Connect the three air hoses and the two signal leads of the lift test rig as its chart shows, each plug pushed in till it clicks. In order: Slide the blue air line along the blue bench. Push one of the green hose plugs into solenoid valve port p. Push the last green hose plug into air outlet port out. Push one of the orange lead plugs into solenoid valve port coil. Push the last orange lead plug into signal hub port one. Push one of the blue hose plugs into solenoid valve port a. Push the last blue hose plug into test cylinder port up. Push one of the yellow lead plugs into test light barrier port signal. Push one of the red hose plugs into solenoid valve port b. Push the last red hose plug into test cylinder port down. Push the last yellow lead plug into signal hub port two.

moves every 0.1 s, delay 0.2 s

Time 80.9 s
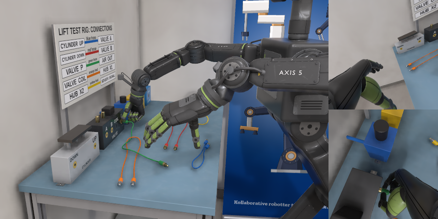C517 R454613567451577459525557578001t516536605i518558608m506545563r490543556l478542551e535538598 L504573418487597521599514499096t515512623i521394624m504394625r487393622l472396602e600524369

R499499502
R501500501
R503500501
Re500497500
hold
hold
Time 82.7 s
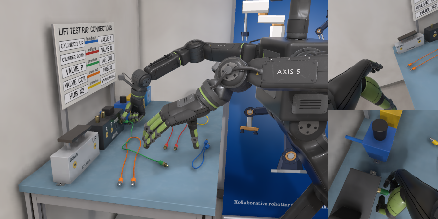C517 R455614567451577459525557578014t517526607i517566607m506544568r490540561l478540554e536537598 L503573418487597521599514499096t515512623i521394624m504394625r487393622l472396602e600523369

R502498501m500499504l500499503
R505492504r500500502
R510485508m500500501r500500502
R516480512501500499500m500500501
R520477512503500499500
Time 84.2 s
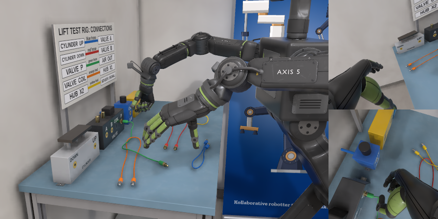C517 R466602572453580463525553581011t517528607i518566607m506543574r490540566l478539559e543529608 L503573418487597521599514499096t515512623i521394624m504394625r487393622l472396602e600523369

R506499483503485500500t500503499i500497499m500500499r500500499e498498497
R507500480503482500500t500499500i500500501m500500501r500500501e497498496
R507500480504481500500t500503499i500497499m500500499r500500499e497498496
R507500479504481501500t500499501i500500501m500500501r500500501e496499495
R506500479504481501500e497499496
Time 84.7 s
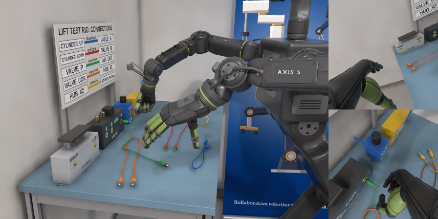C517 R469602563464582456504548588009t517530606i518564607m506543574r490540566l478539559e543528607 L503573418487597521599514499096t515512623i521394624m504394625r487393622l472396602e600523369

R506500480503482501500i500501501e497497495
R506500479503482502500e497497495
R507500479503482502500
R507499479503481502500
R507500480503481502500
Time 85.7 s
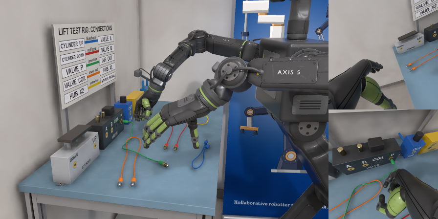C517 R476603539492587452439534572009t517529607i518564608m506543574r490540566l478539559e539527601 L503573418487597521599514499096t515512623i521394624m504394625r487393622l472396602e600523369

R506500480502481504500
R506500480501482504500
R506500479501482504500
R506500479501482504500
R507500479501481504500
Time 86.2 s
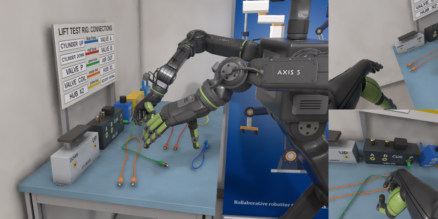C517 R479604527503589454416527547009t517529607i518564608m506543574r490540566l478539559e537527599 L503573418487597521599514499096t515512623i521394624m504394625r487393622l472396602e600523369

R507499480500481504500e496499493
R507499480500482504500
R507500480500482504500
R507501480500482504500
R507499479499481504500
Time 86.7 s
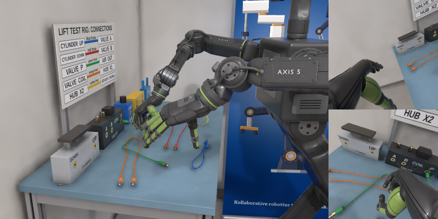C517 R482604517511590458404520519009t517529607i518564608m506543574r490540566l478539559e535526596 L503573418487597521599514499096t515512623i521394624m504394625r487393622l472396602e600523369

R507498479499481504500
R507499479499482504500e495499489
R507500480498482504500e495499489
R507500480498482504500
R506501482498482503500
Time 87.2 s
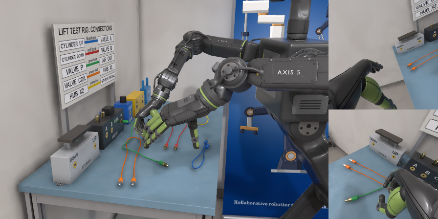C517 R486605505518591462402513485009t517529607i518564608m506543574r490540566l478539559e533527592 L503573418487597521599514499096t515512623i521394624m504394625r487393622l472396602e600523369

R507504483498483503500
R506506485498484503500
R507508487498484503500
R507509490497484503500
R507511492497485503500
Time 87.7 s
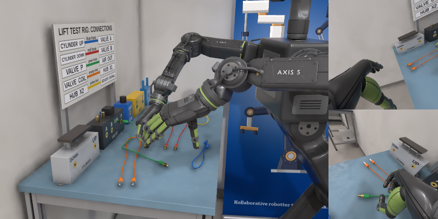C517 R489608495525591467413506451009t517529607i518564608m506543574r490540566l478539559e530530585 L503573418487597521599514499096t515512623i521394624m504394625r487393622l472396602e600523369

R506513494498486502500
R506514495498486502500
R506513495498488502500
R505510497498491502500
R503505498499495501500
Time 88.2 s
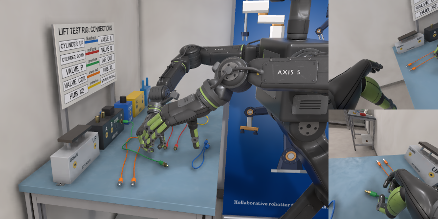C517 R492615491530591470428501431009t517529607i518564608m506543574r490540566l478539559e530544585 L503573418487597521599514499096t515512623i521394624m504394625r487393622l472396602e600523369

hold
hold
hold
R506504498500502500500
R509510494500503500500e497493493
R510514492500504500500
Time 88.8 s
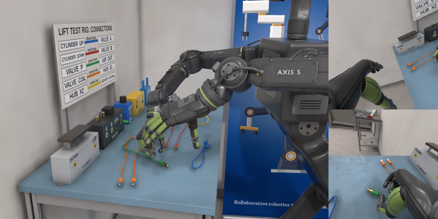C517 R493617490531591471431500428009t517529607i518564608m506543574r490540566l478539559e530547584 L503573418487597521599514499096t515512623i521394624m504394625r487393622l472396602e600523369

R509515493500504500500
R507515496
R504513499
R502508500
hold
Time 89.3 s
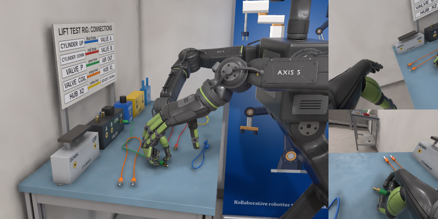C517 R497624487529590469427500432009t517529607i518564608m506543574r490540566l478539559e528546580 L503573418487597521599514499096t515512623i521394624m504394625r487393622l472396602e600523369

hold
hold
Rt499505500i500495500
hold
hold
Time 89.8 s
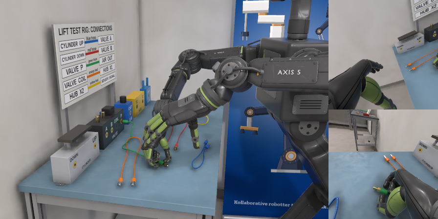C517 R497625486529590469427500432009t518530606i518564607m506543574r490540566l478539559e528547580 L503573418487597521599514499096t515512623i521394624m504394625r487393622l472396602e600524369

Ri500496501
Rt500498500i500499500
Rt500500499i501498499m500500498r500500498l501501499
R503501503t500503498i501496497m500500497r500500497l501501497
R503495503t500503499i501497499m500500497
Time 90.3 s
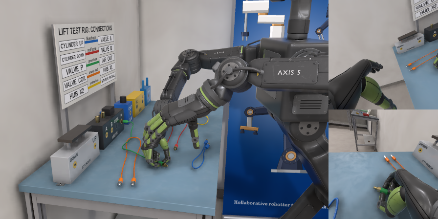C517 R497625486529590469427500432003t518533606i518559607m506543574r490540566l478539559e528547580 L503573418487597521599514499096t515512623i521394624m504394625r487393622l472396602e600524369

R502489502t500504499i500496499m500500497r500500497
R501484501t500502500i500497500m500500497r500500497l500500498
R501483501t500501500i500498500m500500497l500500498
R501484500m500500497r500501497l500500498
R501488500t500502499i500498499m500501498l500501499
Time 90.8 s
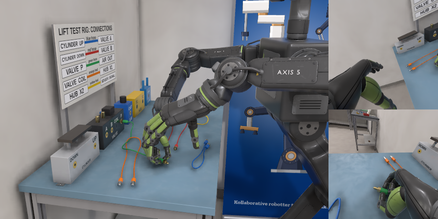C517 R497622487529591469427500432002t518534605i518559607m506543570r490540562l479540556e528544581 L503573418487597521599514499096t515512623i521394624m504394625r487393622l472396602e600523369

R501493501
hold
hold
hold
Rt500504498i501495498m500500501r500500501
